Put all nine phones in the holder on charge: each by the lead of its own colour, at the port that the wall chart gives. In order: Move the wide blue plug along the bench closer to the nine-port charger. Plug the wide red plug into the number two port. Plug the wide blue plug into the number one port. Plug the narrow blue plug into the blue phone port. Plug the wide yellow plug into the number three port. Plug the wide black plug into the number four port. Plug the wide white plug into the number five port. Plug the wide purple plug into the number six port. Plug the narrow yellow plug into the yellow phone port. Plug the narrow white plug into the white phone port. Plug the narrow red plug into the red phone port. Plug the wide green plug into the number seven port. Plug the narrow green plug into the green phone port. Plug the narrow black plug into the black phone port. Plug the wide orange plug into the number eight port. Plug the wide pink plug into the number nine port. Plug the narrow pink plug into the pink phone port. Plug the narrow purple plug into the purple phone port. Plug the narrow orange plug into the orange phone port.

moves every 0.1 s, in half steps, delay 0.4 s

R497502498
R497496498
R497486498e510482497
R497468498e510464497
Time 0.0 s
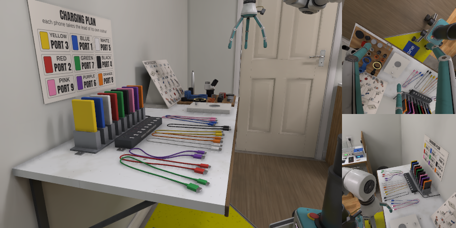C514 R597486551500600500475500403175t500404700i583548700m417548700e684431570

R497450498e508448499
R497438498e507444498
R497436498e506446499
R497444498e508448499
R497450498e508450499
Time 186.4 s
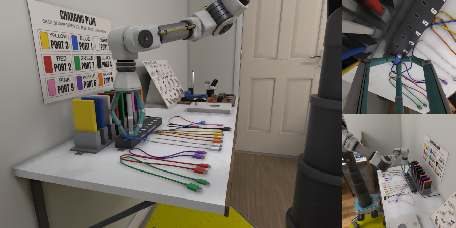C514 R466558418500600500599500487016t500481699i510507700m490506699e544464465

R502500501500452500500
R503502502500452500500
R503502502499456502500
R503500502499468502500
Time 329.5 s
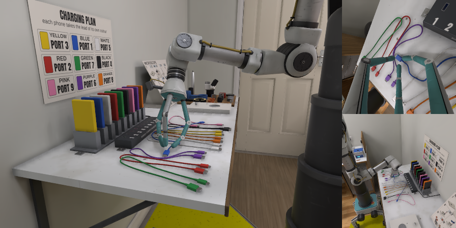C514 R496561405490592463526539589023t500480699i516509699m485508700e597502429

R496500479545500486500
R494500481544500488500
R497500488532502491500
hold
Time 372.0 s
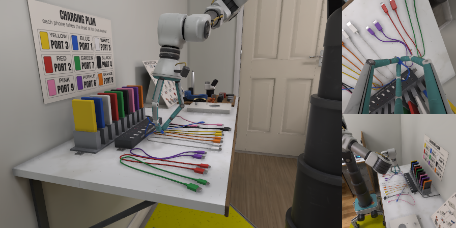C514 R491549409482597483404479482009t500493698i511505699m488506699e559450490

R494506518483464522500
R494506515483464522500
R492506517485466524500e505470516
R491504516484464525500e495466514
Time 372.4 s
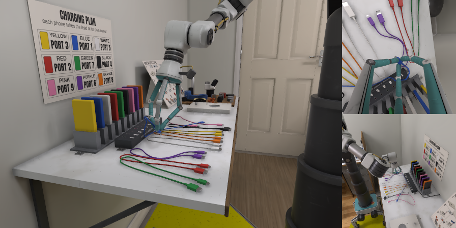C514 R489549411474592469413464466009t500493698i511505699m488506700e567447495

R491506518483464522500
R491504518483466522500
R490504517484468521500e454448498
R490506517486470522500e458462493
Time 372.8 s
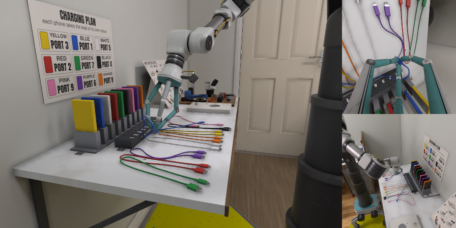C514 R487550412471585457426451454009t500493698i511505699m488506700e569443498

R489506514488472519500e479494492
R493506512488472519500e506530492
R494502508486468519500e524560488
R494502511484464521500e529572482
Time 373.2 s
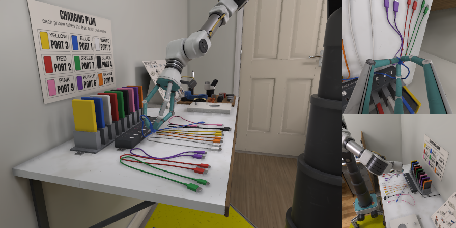C514 R485550415470575441446436446009t500493698i511505699m488506700e564436499

R490502513483464522500e519574474
R492502511484468521500
R494502508489478514500
hold
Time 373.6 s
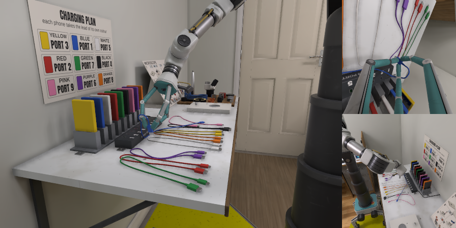C514 R483550416472569433461428443009t500493698i511505699m488506700e567442497

hold
hold
R481498506
R457498510
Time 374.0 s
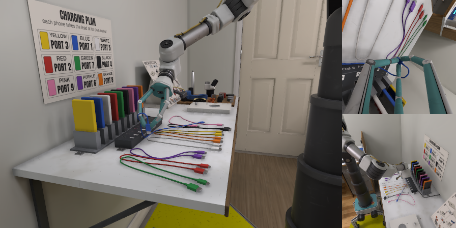C514 R482550417478560423479420444009t500493698i511505699m488506700e569450494

R438496516
R436496515
R441498516e449508464
R450502513e452508464
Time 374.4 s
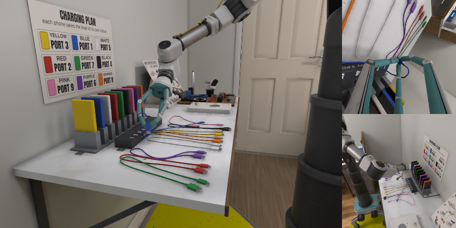C514 R480550418478560423479420444009t500493698i511505699m488506700e567451493

R458506513e456510465
R464508511e461512466
R467508510
R473508510
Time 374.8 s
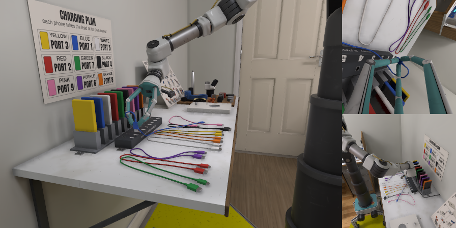C514 R469549421478560423479420444009t500493698i511505699m488506700e559453488

R481506506
R493504502
hold
hold
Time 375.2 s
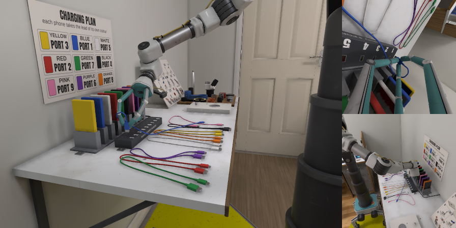C514 R462550423478560423479420444009t500493698i511505699m488506700e554454483

R503508502
R503514502
R503518502
R503518502
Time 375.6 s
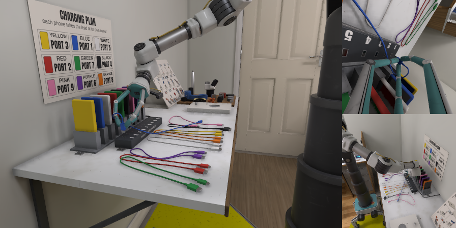C514 R460551423478560423479420444009t500493698i511505699m488506700e553455482

hold
hold
hold
hold
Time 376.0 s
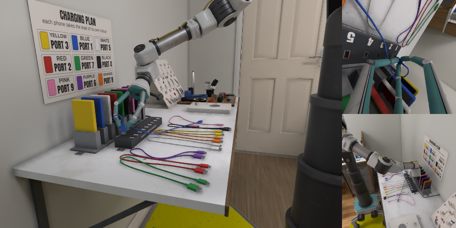C514 R460553423478560423479420444009t500493698i511505699m488506700e552456480

R503504500
hold
R503506500
R503504500t500498502i498501501m504500500
Rt500496503i496502501m506499500
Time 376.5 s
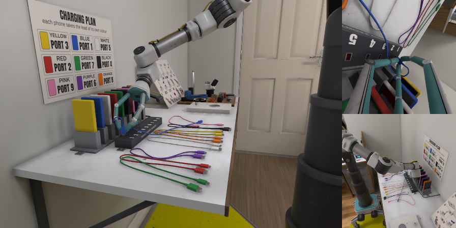C514 R460554423478560423479420444009t500493698i511505699m488506700e552457480

Rt500495503i494502501m509498499
Rt500499500i490500499m512496498
Rt500502499i487498497m515495496
Ri484496494m516493494
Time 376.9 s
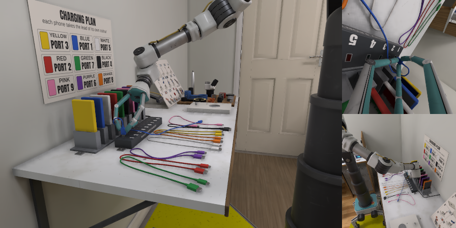C514 R460555423478560423479420444012t500491700i513507701m487507701e552457479

hold
R504502501
R504506501
R504508501
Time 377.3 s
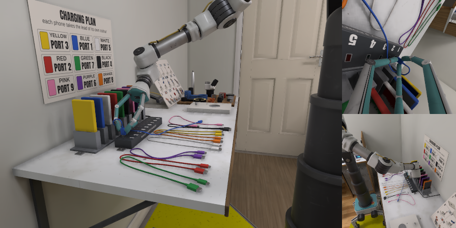C514 R460555423478560423479420444011t500491700i512507701m488506701e552457479

R503508500
hold
R504506501
hold
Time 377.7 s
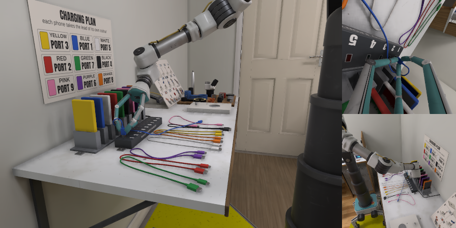C514 R460555423478560423479420444011t500491700i512507701m488506701e552457479

hold
R504508501
R504512501
hold
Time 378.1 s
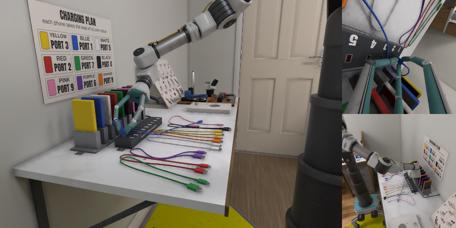C514 R460555423478560423479420444011t500491700i511508701m488506701e552458478

hold
hold
Rt500500499i491491496m510495496
Ri487487494m515492494
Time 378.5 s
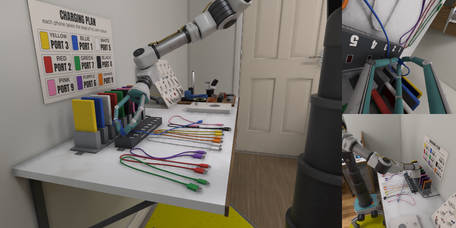C514 R460556423478560423479420444012t500491700i511509701m488507701e551458478

hold
Ri487497496m514495495
Rt500501500i488501497
Rm513494495
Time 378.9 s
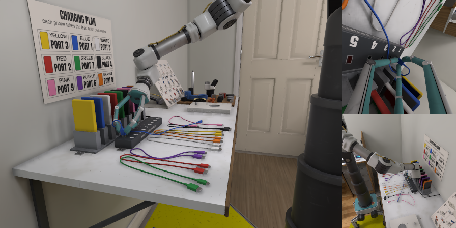C514 R460557423478560423479420444010t500491699i512504700m488504700e551458478

Rt500502501i488501497m514493495
hold
hold
Rt500500499i488498496
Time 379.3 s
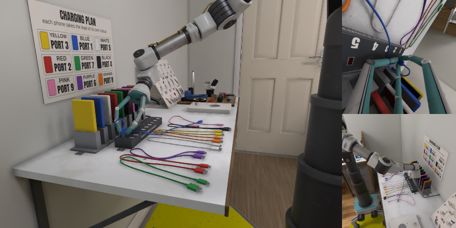C514 R461557423478560423479420444009t500491699i512502700m488504700e551458478

Rt500499498i488495496
Rt500499497i488493495
Ri488492495
Rt500501500
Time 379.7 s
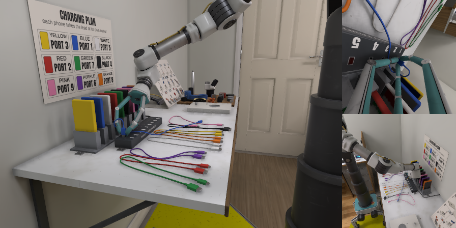C514 R460557423478560423479420444009t500491700i511503700m487503700e551458478

Rt500501502
R503504500
R503508500
R503510500t500501501i487493495m514494495
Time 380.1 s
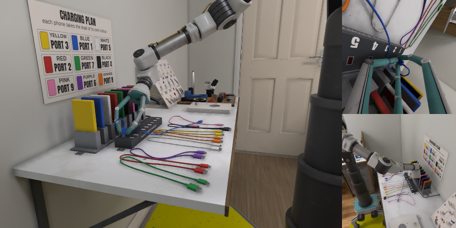C514 R460557423478560423479420444009t500491698i512499699m488502700e551458478

R503510500i487492495
Ri487491495m514493495
Ri488493495
Rt500497501i490499497m512492495
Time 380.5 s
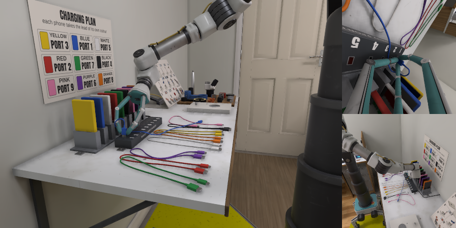C514 R460557423478560423479420444009t500491700i512499699m489503700e551459477

Rt500495500m511491494
R502502497
R504498498
R503492500
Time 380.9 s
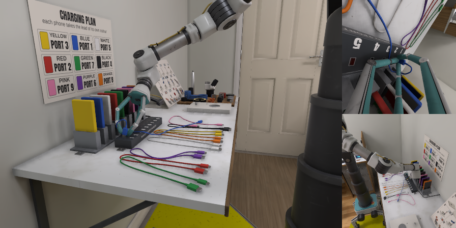C514 R460557424478560423479420444007t500493700i511493698m491503699e551459477

R504488501
R503486500t500501500
R503488500t500504500i489499496
Rt500507500m512496495
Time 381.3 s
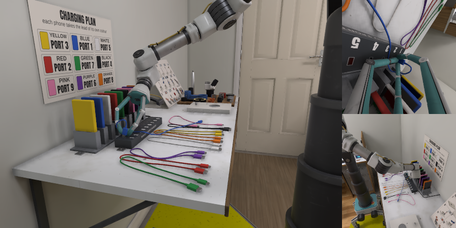C514 R460557423478560423479420444009t500489699i512492698m491500698e551459478

Rt500508500m512495495
Rt500508499i488498496m512494495
Rt500503499i492498497m509494496
Rt500500499
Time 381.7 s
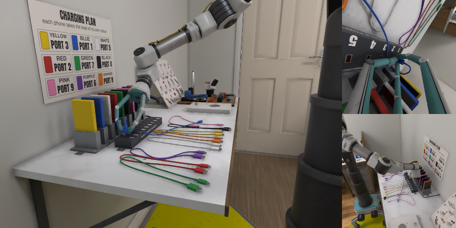C514 R460555423478560423479420444007t500492700i512492698m492500697e552457479

Rt500499499
hold
hold
Rt500501499
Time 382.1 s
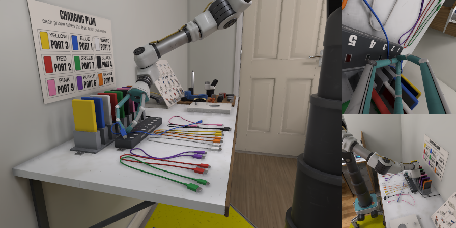C514 R460555423478560423479420444003t500491700i509492697m496498696e552457479

hold
hold
hold
Rt500487500i503515503m492509504
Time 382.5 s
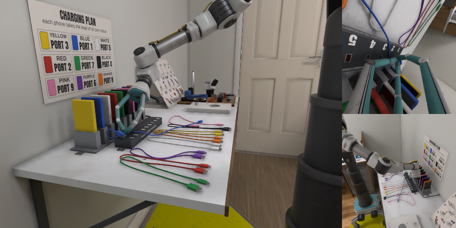C514 R460555423478560423479420444005t500490700i509491697m497497696e552457479

Rt500488499
Rt500487499i503512502
Rt500485500
Rt500482501m499501500
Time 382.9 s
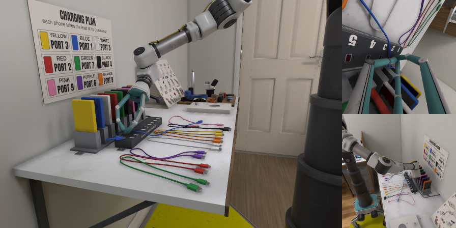C514 R460555423478560423479420444009t500482700i508500698m494502698e552457479

Rt500479502
Rt500476502
Rt500474503
Rt500474502
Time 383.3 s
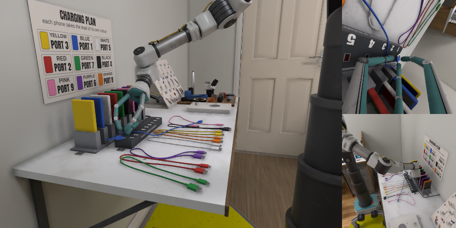C514 R460554422478560423480420444021t500475698i511506699m489506699e552457479

Rt500474502
hold
hold
R514496508504502498500t500476502e504484515
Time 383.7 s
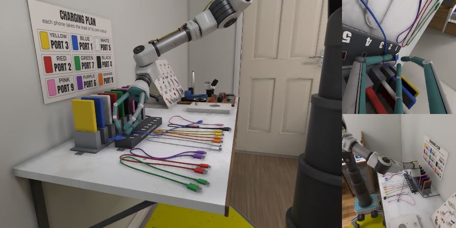C514 R460553422478560423480420444025t500469698i511506699m488506699e552457479

R522478501506506495500e516466539
R528472493514514488500t500478502e518444553
R526476482520522483500t500487502
R522482474523526480500t500501502
R517488470526528479500t500504501
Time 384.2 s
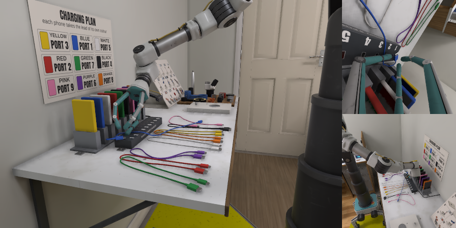C514 R460552422478560423479420443028t500464699i511506699m488506699e553454482

R514490471526528479500
R513490472526528479500
R513490472524530478500
R512492471525530476500e446446475
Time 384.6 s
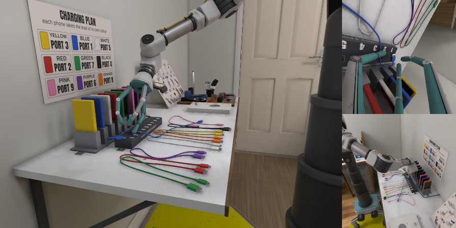C514 R464549419476573436462432437035t500454702i511506699m488506699e554442490

R512494471527530478500
R512494471527530478500
R510494473527530480500
R509494474526530479500
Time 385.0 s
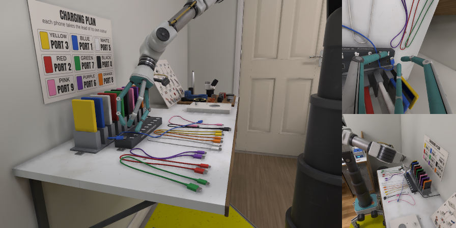C514 R466548416477585452443448436035t500454702i511506699m488506699e544427488

R508496473526530479500
R508494473527528478500
R508496473527528478500
R508496473527528478500
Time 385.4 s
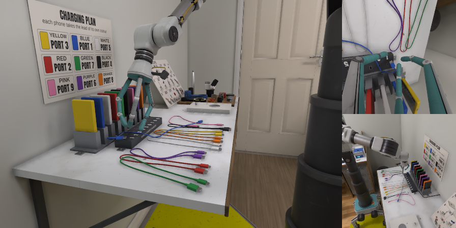C514 R467547412481593468429464440035t500454702i511506699m488506699e538426484

R509498474527528478500
R508498476526528479500
R508498483518520486500e460492440
R503498492510510493500e476494462
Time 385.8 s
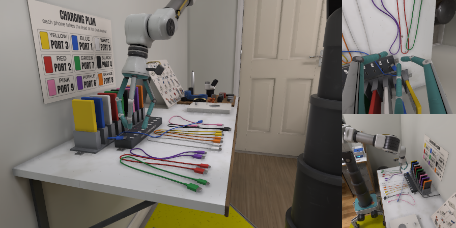C514 R469547408491599487414486450035t500455702i511506699m488506699e529424474

R504500501
hold
hold
hold
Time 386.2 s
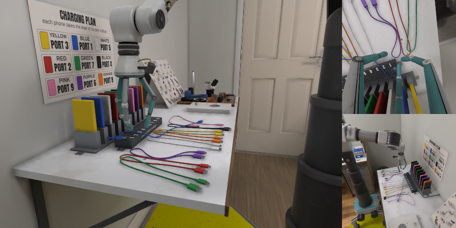C514 R470546406500600499408499461035t500455702i511506699m488506699e522423465

hold
R496504505500484500500
R491508508501468498500
R487510510503456500500
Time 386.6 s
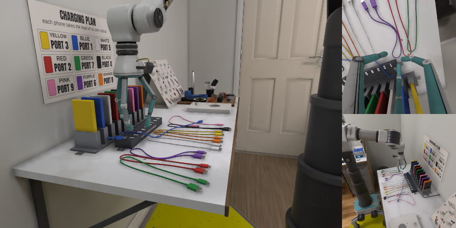C514 R470546406500600500408500461035t500455702i511506699m488506699e522423464

R486512509503454500500
R487512510503454500500
R487512510501454498500
R487512510501452498500e488502476
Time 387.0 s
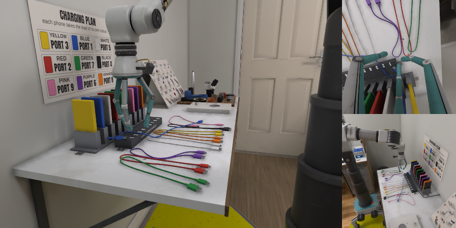C514 R468548407501600501416501445035t500455702i511506699m488506699e522423463

R486512509503452500500
R484510511503454500500
R486510512503454500500
R487512510503454500500
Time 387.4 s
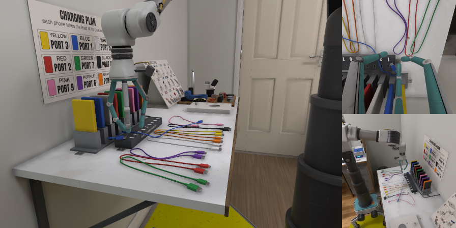C514 R466550409501600502435502424035t500455702i511506699m488506699e521424461

R487512510503454500500
R487512510503454500500
R487510510503454500500
R489512512503452500500e490508477
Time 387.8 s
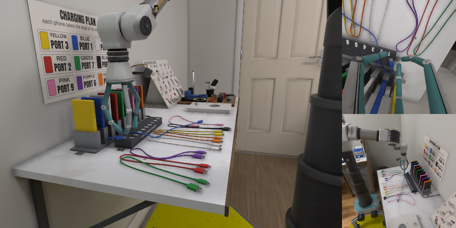C514 R463551410501600504455504411035t500455702i511506699m488506699e519424458

R487512510501452498500e489506474
R487512510501452498500e494514481
R487510510503456500500e503530490
R494508508503470500500e505532494
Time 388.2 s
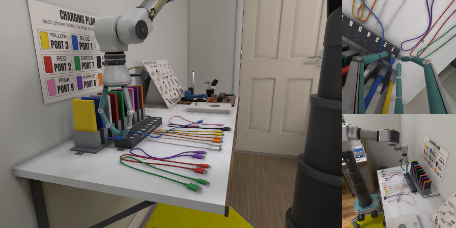C514 R460553412500600506482505402035t500455702i511506699m488506699e518425456

R498504506e504522495
hold
hold
hold
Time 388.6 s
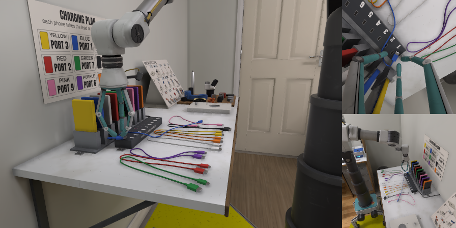C514 R458555414500600507509507401035t500455702i511506699m488506699e519428455

Rt500508499i498499500m502499500
Rt500512498
Rt500511498
Rt500506499
hold
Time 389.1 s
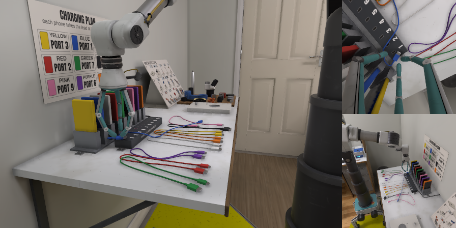C514 R458555414499600507510507401030t500460701i510506699m489506699e519429455

hold
hold
hold
hold
R503508502
